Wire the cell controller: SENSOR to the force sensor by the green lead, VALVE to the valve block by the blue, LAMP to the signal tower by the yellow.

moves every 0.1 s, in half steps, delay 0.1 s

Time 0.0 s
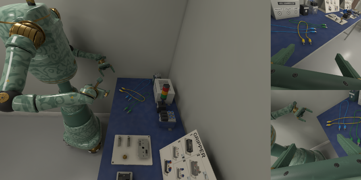C542 R448633406504549587595524482110e377594338 L442676508556540428421501439110e342631545

hold
B501497499
B504490496
B509481491
B513471487
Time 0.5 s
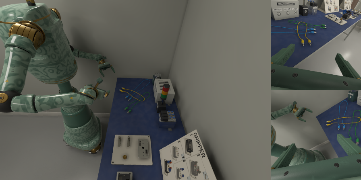C542 R449633402506550587595523480110e378594334 L444676504555540427420501440110e346631541

B517462484
B520454481
B522448477
R500500498 B524443475
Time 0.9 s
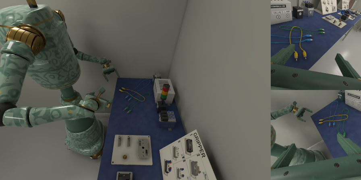C542 R459633379511549586594524475110e383594316 L459677481551540424417501445110e363631525

B526440474
B526438473
B526438473
B526440475
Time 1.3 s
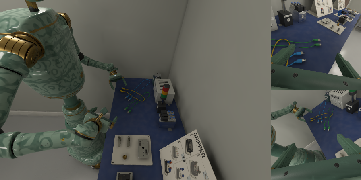C542 R468633347517549585592524468110e388594291 L478677449545540420413501452110e385631500

B524444476
B521450478
B519456481
B516464485
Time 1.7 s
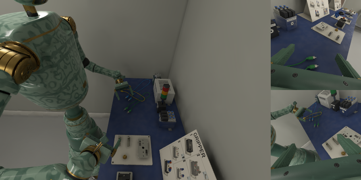C542 R475633320523549584589524462110e390594269 L490677421539541417410501457110e401631478

B512473489
B507483493
hold
hold
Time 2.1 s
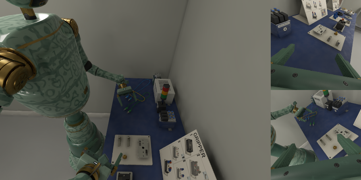C542 R476634310525549584588524460110e391594261 L495677410537541417409501460110e407631470

hold
hold
hold
hold
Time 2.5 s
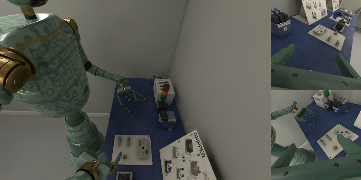C542 R476633311525549583588524460110e391595261 L494677411537540417409501459110e407631470

hold
hold
hold
hold
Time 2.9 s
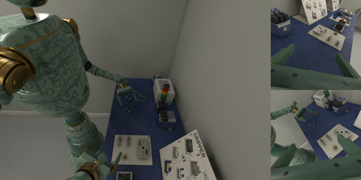C542 R476633311525549583588524460110e391595261 L494677412537540416409501459110e407631470

R500482500
R500466500
R498460500
R500462502
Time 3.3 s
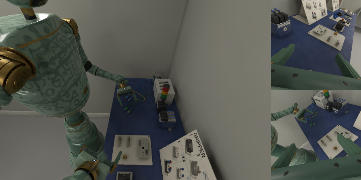C542 R476628311525549583588524460110e390592260 L494677411537540416409501459110e407631470

R500476500
R500490500
hold
hold
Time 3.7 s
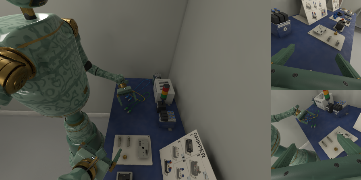C542 R476624311525549583588524460110e390591260 L494677411537540416409501459110e407631470

hold
L504496499502502498500
L511490496505504493500
L523480491509508484500
L534468485513512475500e528494508
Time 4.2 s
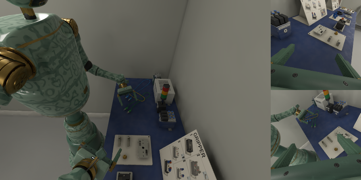C542 R476625311525549583588524460110e390591260 L497674410537541417408508463110e409631470

L545456480519516465500e540490514
L555444478525518456500e550488514
L562430475530522449500e558484514
L568416471532526440500e567478517
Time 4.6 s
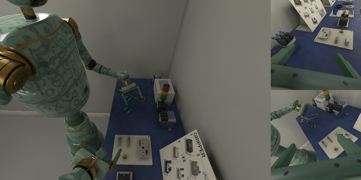C542 R476625311525549583588524460110e390591260 L506665406539544419410537477110e416629472

L571404469536528431500e571472518
L569392467541528424500e576464521
L564380464544530417500e578454522
L557368461546532410500e581446524
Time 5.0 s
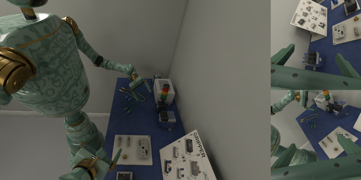C542 R476625311525549583588524460110e390591260 L521644399546544423441580511110e431623476

L549358461549534404500e581436526
L537350462552534397500e578428529
L522348461553534393500e571418528
L504348460554534390500e565410529
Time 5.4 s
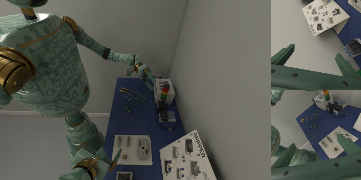C542 R476625311525549583588524460110e390591260 L532609390558533425525580555110e452605483

L487354460554534386500e559404528
L475366458557536384500e551400526
L463378459558536379500e541396522
L451394459559536375500e533394520
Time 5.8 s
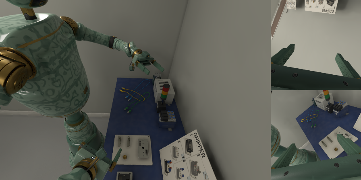C542 R476624311525549583588524460110e390591260 L528583382559517421578513561110e461589488

L441416461561538373500e526396515
L434436467563540372500e517392515
L430458476561540375500e507394515
L432478488560540379500
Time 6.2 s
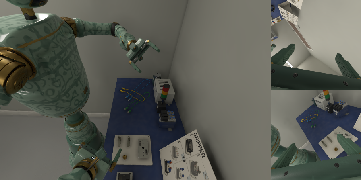C542 R476625311525549583588524460110e390591260 L513566373541506409546413515110e467561492

L437496501560540385500
L441510512557542392500
L450522525555542401500
L461530537552540409500
